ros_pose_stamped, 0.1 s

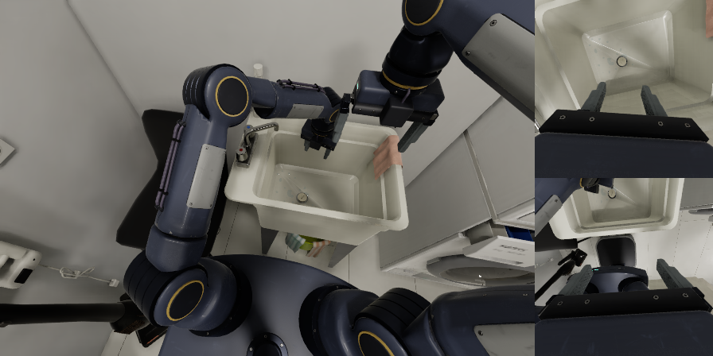R 356 -118 1202, 0 0 -100, 0 -100 0, 110. L 554 -56 908, 13 -4 -99, -31 -95 0, 60. Camera 40 13 1526, 52 10 -85, 20 -98 0
right_pose: {position: {x: 0.3559, y: -0.1175, z: 1.2025}, orientation: {x: -1.000, y: 0.000, z: 0.001, w: 0.000}}
right_gripper: {position: 0.1100}
left_pose: {position: {x: 0.5543, y: -0.0563, z: 0.9076}, orientation: {x: 0.985, y: -0.156, z: 0.069, w: 0.011}}
left_gripper: {position: 0.0599}

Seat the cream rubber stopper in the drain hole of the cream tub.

finished: true
